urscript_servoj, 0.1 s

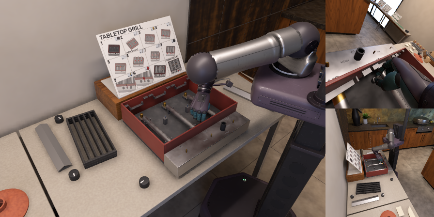R joints -49 97 -52 114 116 102 -173, 319 97 67, -9 8 -99, -15 98 10, 0, tips 15 38 124, 20 59 125, 7 45 63, -10 43 56, -22 42 51. Torso joints 868. Base. Camera 57 907 833, 39 -67 -64, -86 -51 1
servoj([-0.8486, 1.7010, -0.9050, 1.9910, 2.0311, 1.7851, -3.0112])
rq_move(255)
set_thumb([0.015, 0.038, 0.124])
set_index([0.020, 0.059, 0.125])
set_middle([0.007, 0.045, 0.063])
set_ring([-0.010, 0.043, 0.056])
set_little([-0.022, 0.042, 0.051])
set_torso([0.868])
set_base([0.000, 0.000, 0.0000])

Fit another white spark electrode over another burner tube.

servoj([-0.8470, 1.7043, -0.8998, 1.9855, 2.0347, 1.7807, -3.0110])
set_thumb([0.018, 0.057, 0.117])
set_index([0.020, 0.039, 0.117])
set_middle([0.007, 0.045, 0.062])
set_base([0.000, 0.000, 0.0001])
